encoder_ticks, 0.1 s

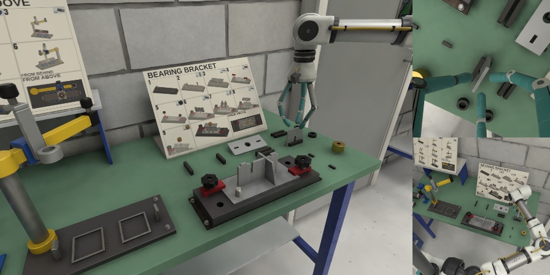R joints 96 54 -87 95 90 -93 43, 637 -340 897, 0 -1 -100, 100 -3 0, 31, tips 0 -23 200, 19 11 199, -19 11 199. Torso joints 280. Base. Camera 142 244 1225, 80 -39 -46, -47 -88 -6
3141,2660,1055,3129,3073,985,2539,31,0,-23,200,19,11,199,-19,11,199,280,0,0,2048

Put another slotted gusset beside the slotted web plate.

3124,2664,1052,3134,3061,1006,2539,32,0,-22,200,18,11,199,-18,11,199,280,0,0,2048
